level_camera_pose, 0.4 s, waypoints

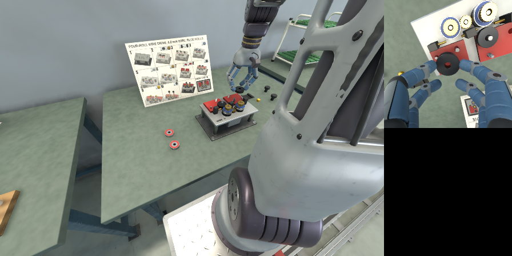R 203 288 510, 1 100 1, -99 1 -10, 35, tips 18 -25 147, 18 26 147, -18 20 146, -18 -20 145. Base. Head -24 48. Camera 443, 0 74 67, 100 0 0
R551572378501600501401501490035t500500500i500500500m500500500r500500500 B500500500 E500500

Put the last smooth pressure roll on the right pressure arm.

R546576373500600500401500484020t500505499i500493499 E499500
